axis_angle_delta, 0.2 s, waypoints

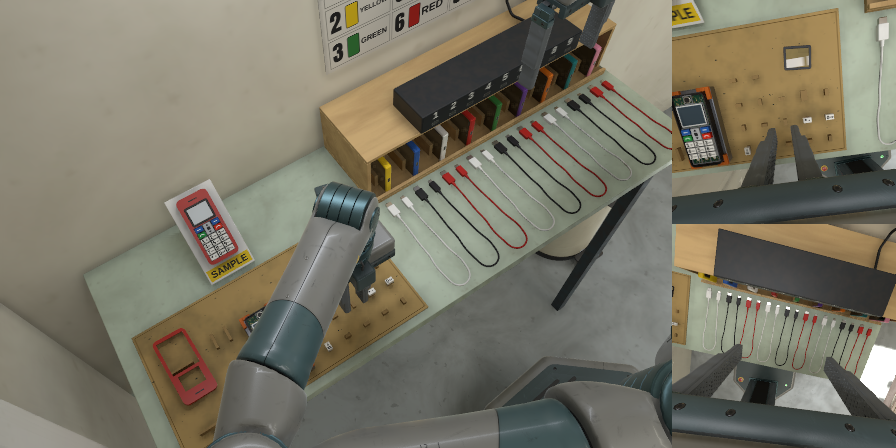R 514 -94 275, 0 0 -100, 0 -100 0, 128. L 480 353 50, 0 1 -100, -9 -100 -1, 22. Base. Camera 155 559 904, 46 -27 -85, -60 -80 -7

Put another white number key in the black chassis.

right position: -0.1 0.0 0.0; rotation: 0.08 -0.99 0.12 0.1
left position: 0.0 -3.9 -1.9; rotation: -1.00 0.04 -0.09 0.5
base: 0.0 0.0 0.0
